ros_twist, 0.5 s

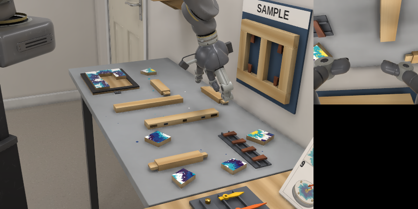R 468 -448 920, 21 -21 -95, 74 67 1, 48, tips 0 -37 159, 30 125 157, 0 34 161, -30 125 156. Base. Camera -578 -792 1355, 80 44 -40, 48 -88 0

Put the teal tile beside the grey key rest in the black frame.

twist: {linear: {x: -0.076, y: -0.215, z: -0.037}, angular: {x: 0.03, y: 0.07, z: 0.59}}
gripper: {position: 0.048}
thumb: {thumb_x: 0.000, thumb_y: 0.000, thumb_z: 0.000}
index: {index_x: 0.000, index_y: 0.000, index_z: 0.000}
middle: {middle_x: 0.000, middle_y: 0.000, middle_z: 0.000}
ring: {ring_x: 0.000, ring_y: 0.000, ring_z: 0.000}
cmd_vel: {linear: {x: 0.000, y: 0.000}, angular: {z: 0.000}}
